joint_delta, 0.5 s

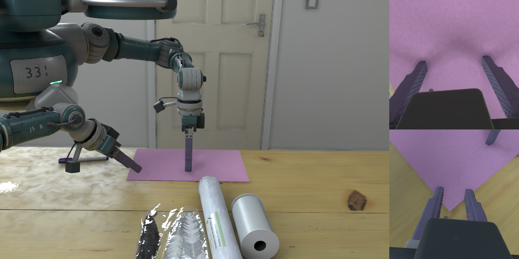R joints 66 13 -94 107 59 -44 8, 240 158 39, 0 71 -71, 100 0 0, 30. L joints 45 78 -57 114 77 -83 79, 276 325 14, 0 0 -100, 70 -71 0, 80. Torso joints 446. Camera 960 -378 452, -65 69 -33, 72 69 2

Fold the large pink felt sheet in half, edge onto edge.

R501502500502500499501500 L510445501513473465658500
